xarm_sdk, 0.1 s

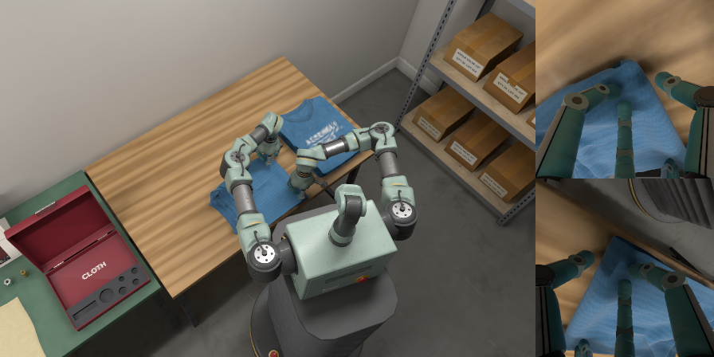R 402 -50 840, -3 7 -100, -35 94 7, 34, tips 0 -48 146, 12 7 146, -12 7 147. L 589 23 841, -3 7 -100, 34 -94 -7, 34, tips 0 48 147, 12 -7 147, -12 -6 147. Base. Camera -367 371 2445, 47 -17 -87, -31 -95 2
right.set_servo_cartesian([401.7, -49.8, 840.4, 175.8, -0.3, -159.7])
right.set_gripper_position(204)
right.move_thumb(0.0, -47.9, 146.5)
right.move_index(11.6, 7.3, 146.5)
right.move_middle(-11.7, 6.7, 146.6)
left.set_servo_cartesian([588.7, 23.4, 841.0, -175.9, 0.2, 19.8])
left.set_gripper_position(204)
left.move_thumb(0.0, 48.0, 146.7)
left.move_index(12.1, -7.0, 146.7)
left.move_middle(-11.6, -6.5, 146.7)
base.move(0.0, 0.0, 0.0)

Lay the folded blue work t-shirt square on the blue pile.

right.set_servo_cartesian([401.9, -49.2, 827.1, 175.7, -0.2, -159.7])
right.move_thumb(0.0, -48.2, 146.6)
right.move_index(11.3, 7.2, 146.3)
right.move_middle(-12.2, 6.8, 146.2)
left.set_servo_cartesian([588.3, 22.9, 827.5, -175.9, 0.2, 19.7])
left.set_gripper_position(205)
left.move_thumb(0.0, 48.0, 146.8)
left.move_index(12.8, -7.4, 147.0)
left.move_middle(-12.2, -6.9, 147.0)
base.move(-0.2, 0.0, 0.0)
